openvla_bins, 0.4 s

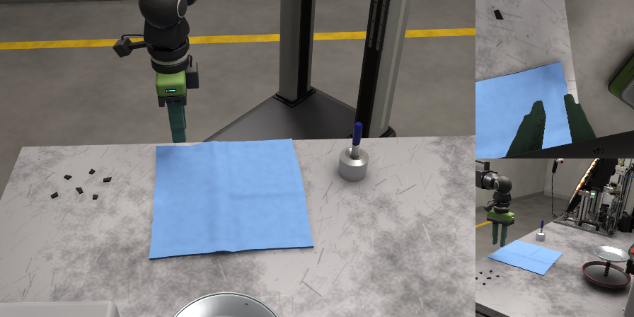R -109 -54 1078, 3 73 68, -6 -68 73, 28. Camera 756, -4 -73 -68

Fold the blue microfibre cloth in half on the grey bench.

126 129 127 128 128 128 64
